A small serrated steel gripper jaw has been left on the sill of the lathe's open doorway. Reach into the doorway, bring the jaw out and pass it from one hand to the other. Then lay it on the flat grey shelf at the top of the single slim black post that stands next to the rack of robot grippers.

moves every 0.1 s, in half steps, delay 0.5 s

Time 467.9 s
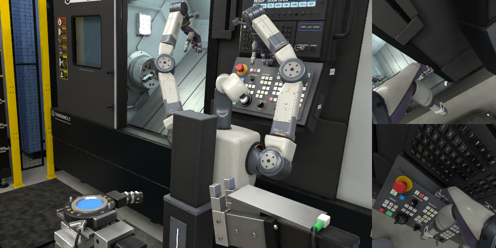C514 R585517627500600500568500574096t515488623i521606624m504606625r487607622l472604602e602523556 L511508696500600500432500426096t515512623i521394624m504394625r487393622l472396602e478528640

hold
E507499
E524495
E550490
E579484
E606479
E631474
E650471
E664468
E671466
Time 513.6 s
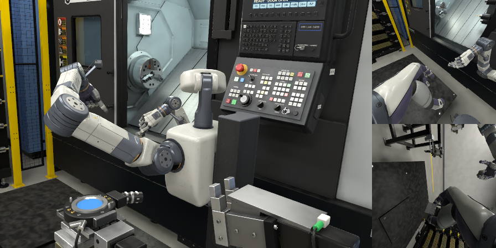C514 R450612654435572524467502406015t514527624i514569625m506545562r490543556l478542550e528643670 L418572593557580519538496407042t515492624i515415625m506456574r490460566l479461560e417555483

R493474441500470498500e468466500 L515530528505506493500i500499500m500500501r500500501e479518520
R495474441500470496500e466466498 L517530528505504493500i500496500m500500502l500500501e477524521
R497476445499470496500e463470491 L515532528505504493500t500501500i500498500e477528521
R496476447500470498500e465470492 L513530528505504493500e479526522
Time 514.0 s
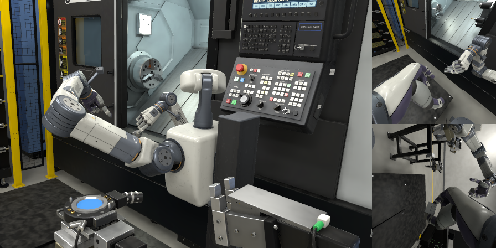C514 R448607641434574509489502401015t514527624i514569625m506545562r490543556l478542550e522636671 L422578599561576519534497406036t515489624i515419625m506456573r490460565l479461559e413558486

R498478453500474498500e476466499 L513526524503504492500t500499500i500501500
R499482462500478498500e484468502 L514520520503504494500
R500484470500482498500 L512516518502504496500
R499488476500486498500 L508514513502502496500
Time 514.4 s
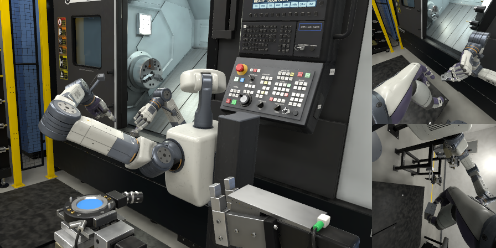C514 R447603630435576497507503400015t514527624i514569625m506545562r490543556l478542550e517631671 L425584604565573519530498405037t515489624i515418625m506456574r490460566l478461560e410560490

R498490482500490500500 L503510508
R499494488498494500500 L503506504502500498500
hold
hold
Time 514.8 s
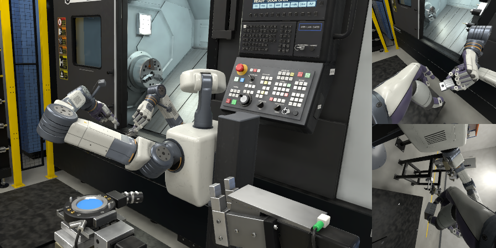C514 R446599619438577485526502404015t514527624i514569625m506545562r490543556l478542550e510623670 L428589609570569519527499404036t515488624i515418625m506456574r490460566l478461560e406564495

hold
hold
hold
hold
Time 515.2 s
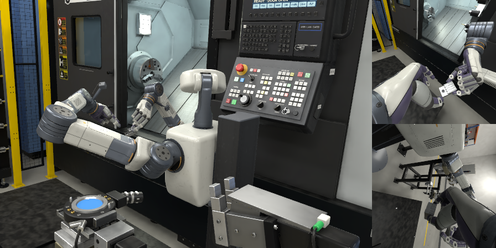C514 R446598616439577482531502405015t514527624i514569625m506545562r490543556l478542550e508622669 L428590611571568519527500404036t515488624i515419625m506456574r490460566l478461560e405565496

E510500
E535500
E569500
E600500
L500500500 E620500
E621500
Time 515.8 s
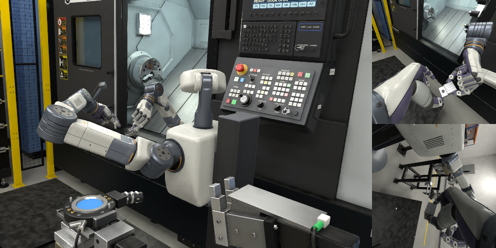C514 R446598617439577482531502405015t514527624i514569625m506545562r490543556l478542550e508622669 L429590611571568519527500404036t515488624i515419625m506456574r490460566l478461560e405565496

E606500
E573500
hold
hold
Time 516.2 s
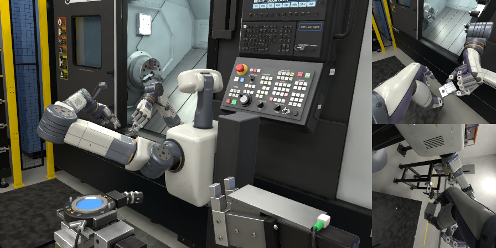C514 R446598617439577482531502405015t514527624i514569625m506545562r490543556l478542550e508622669 L429590611571568519527500404036t515488624i515419625m506456574r490460566l478461560e405565496

Rt502533487i506465485
hold
L500500500
hold
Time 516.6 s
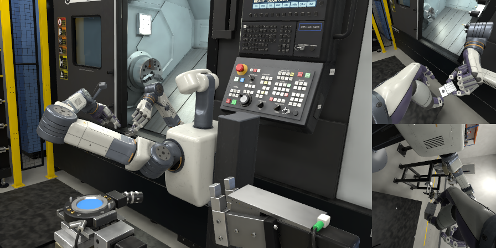C514 R446598617439577482531502405015t514527624i514569625m506545562r490543556l478542550e508622669 L428590611571568519527500404036t515488624i515419625m506456574r490460566l478461560e405565496

Rt506532487 Lt500499500
L503502500
L506504501
Rt508532487 L510506502
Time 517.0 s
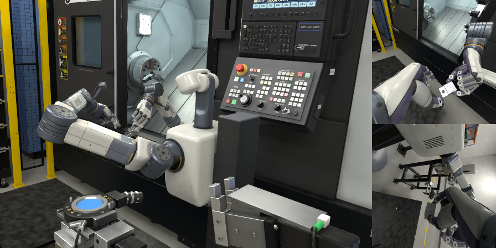C514 R446598617439577482531502405015t512528624i518569625m506545562r490543556l478542550e508622669 L429590611571568519527500404036t515488624i515419625m506456574r490460566l478461560e405565496

L510508502
L511508501500498500500
L511508501t500499500i500502500
L508506501i500501500
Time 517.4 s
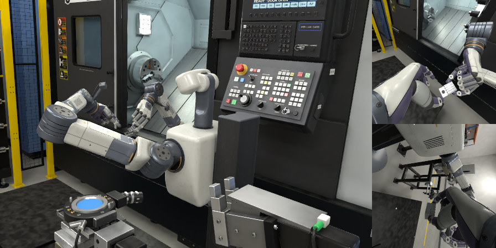C514 R446598617439577482531502405015t512528624i518569625m506545562r490543556l478542550e508622669 L429591611571568519527500404035t515488624i515419625m506456574r490460566l478461560e405565496

L508508501500498500500
L510508502
L510508502
Rt506533487i503465485 L510508502
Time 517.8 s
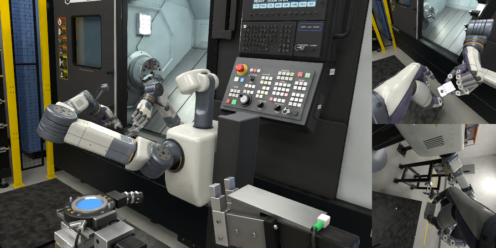C514 R446598617439577482531502405015t515527624i518569625m506545562r490543556l478542550e508622669 L431592611570568520528500404034t515487624i515419625m506456574r490460566l478461560e405565496

L510508502501498502500
L510508502
L510506499
L508506501500498500500
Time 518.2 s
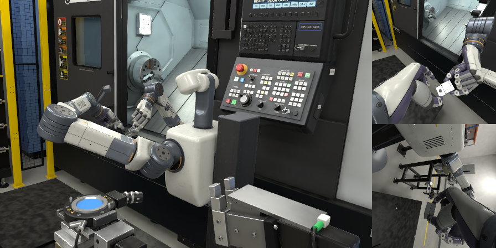C514 R446598617439577482531502405015t515527624i518569625m506545562r490543556l478542550e508622669 L433594612570568521528500404034t515487624i515420625m506456574r490460566l478461560e405565496

L510506502
Rt499534486i506467486 L510508502t500499500i500501500
L510508502t500495500i500506500m500500499r500500499l501500499
L510508502t500499500i500501500m500500501r499500500l501500500
